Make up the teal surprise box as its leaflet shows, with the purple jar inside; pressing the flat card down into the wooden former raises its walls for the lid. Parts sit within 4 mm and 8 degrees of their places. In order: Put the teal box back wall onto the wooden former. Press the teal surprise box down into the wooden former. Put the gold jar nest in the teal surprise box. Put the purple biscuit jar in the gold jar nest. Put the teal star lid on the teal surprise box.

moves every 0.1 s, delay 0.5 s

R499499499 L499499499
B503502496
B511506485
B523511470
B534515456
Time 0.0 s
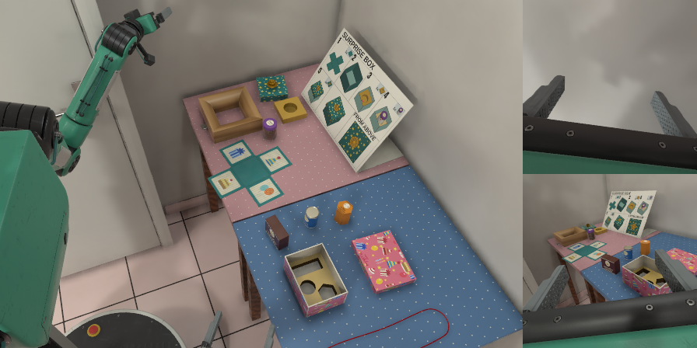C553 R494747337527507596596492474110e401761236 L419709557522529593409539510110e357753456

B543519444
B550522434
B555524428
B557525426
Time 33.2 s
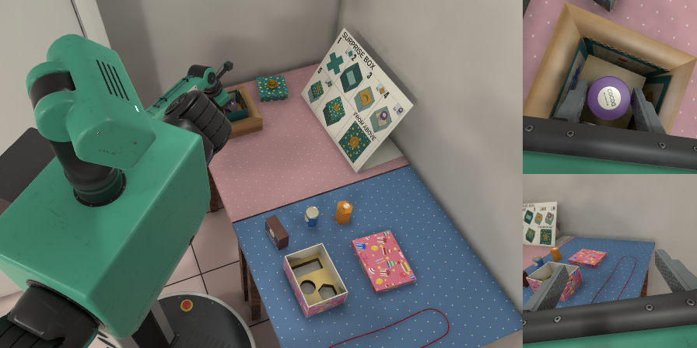C553 R534747296570507571571492430110e404761253 L475796549539588526554500416055e410739453

L534498532498494502500
L535503534498494502500
L535502534499494502500
L534501533499494502500
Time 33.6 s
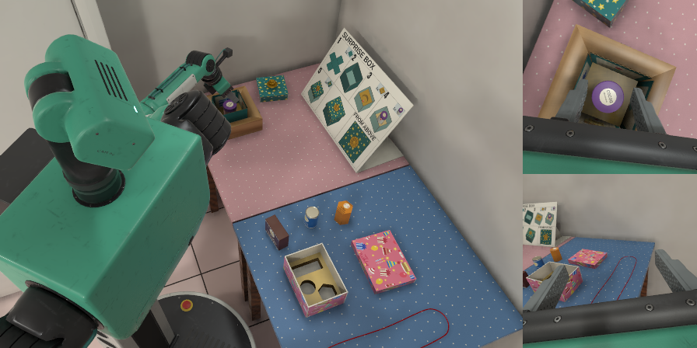C553 R533747295570507571571492430110e404761253 L478783552538589526557500418058e410735458

L535502533499494502500
L533505531499494502500
L528510527499494502500
L519514518500496501500
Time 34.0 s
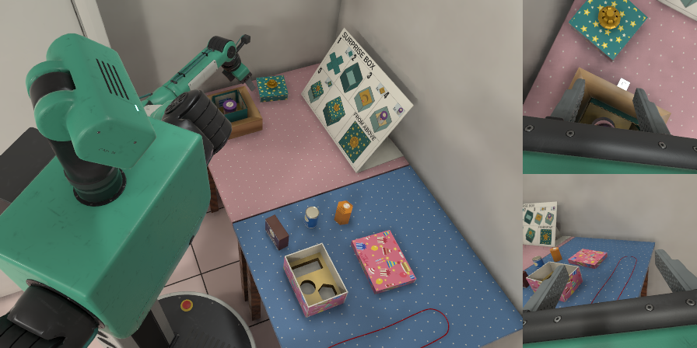C553 R534747296570507571571492430110e404761253 L492784567533591527563500423062e424733474

L508515508
L500511502
L499503500
hold
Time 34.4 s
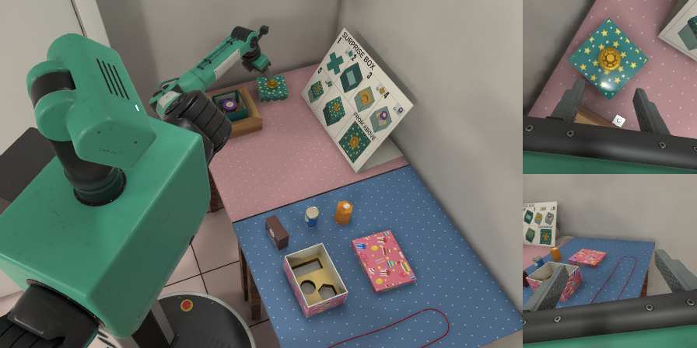C553 R534747296570507571571492430110e404761253 L506787580528592527570500428062e443730486

hold
L501509502
L503518505
L506524508
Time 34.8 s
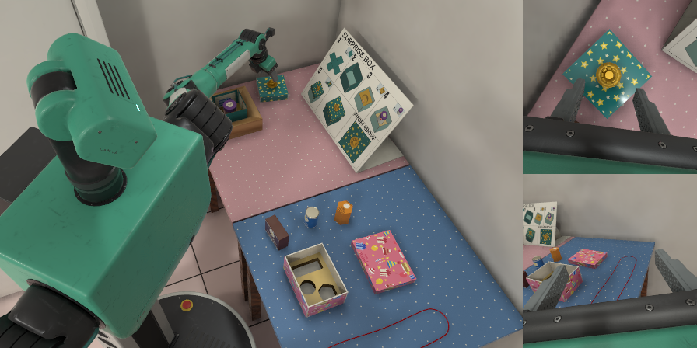C553 R534747296570507571571492430110e404761253 L508791582527592528571501429062e447730487

L506525508
L505520506
L504514504
L501507502
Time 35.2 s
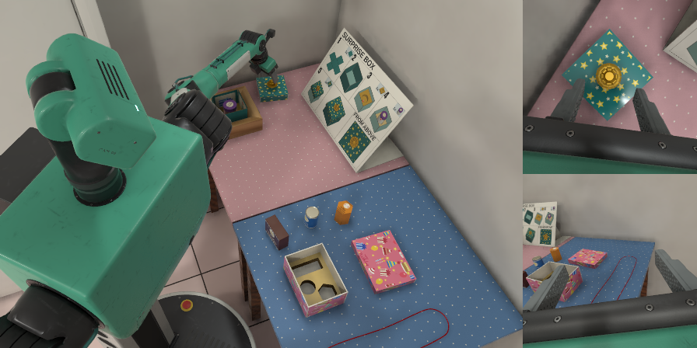C553 R534747296570507571571492430110e404761253 L509795583527592528571501429062e450731488

hold
hold
L499498499
hold
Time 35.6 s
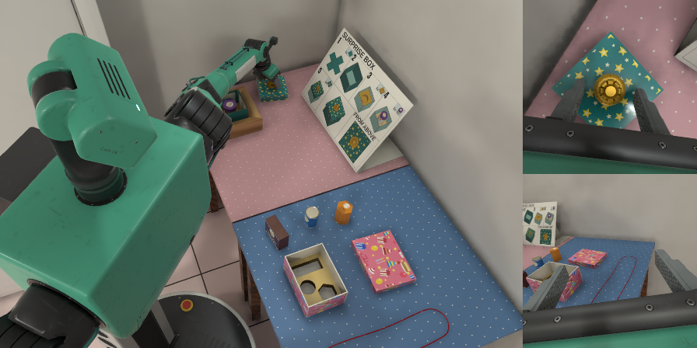C553 R534747296570507571571492430110e404761253 L512804587527592528571500429062e459730489

L499499499500500500460
L499499500500500500460
L499499500500500500468
hold
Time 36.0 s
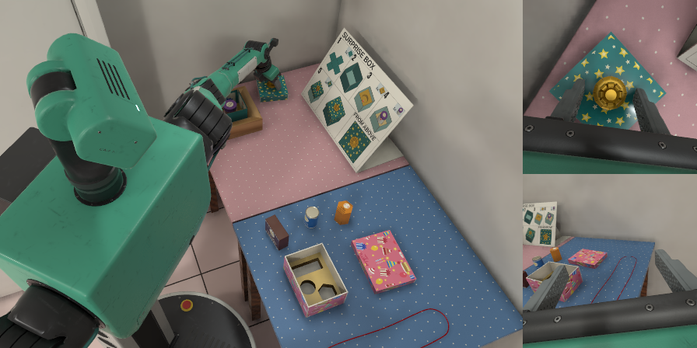C553 R534747296570507571571492430110e404761253 L512805587527592528571501429062e460730489

L499497499
L499488499
L499477499
L500464499
